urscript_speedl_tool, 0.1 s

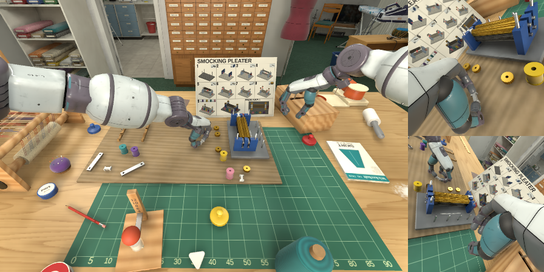R 359 418 621, 1 100 0, -77 1 64, 28, tips 22 34 154, 33 82 154, 9 82 154. L -14 572 605, 0 100 1, -58 1 -82, 9, tips 24 -37 133, 26 -78 135, 9 -54 84. Base. Head 0 41. Camera 583, 0 66 75, 100 0 0

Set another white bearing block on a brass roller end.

speedl(in_tool([0.000, 0.000, 0.000, 0.00, 0.00, 0.00]), a=5) # right
rq_move(194) # right
set_thumb([0.000, 0.000, 0.000]) # right
set_index([0.000, 0.000, 0.000]) # right
set_middle([0.000, 0.000, 0.000]) # right
speedl(in_tool([-0.004, -0.003, -0.050, 0.00, 0.00, 0.00]), a=5) # left
rq_move(243) # left
set_thumb([0.000, 0.000, 0.000]) # left
set_index([0.000, 0.000, 0.000]) # left
set_middle([0.000, -0.010, -0.014]) # left
set_base([0.000, 0.000, 0.00])
set_head([0.00, 0.00])
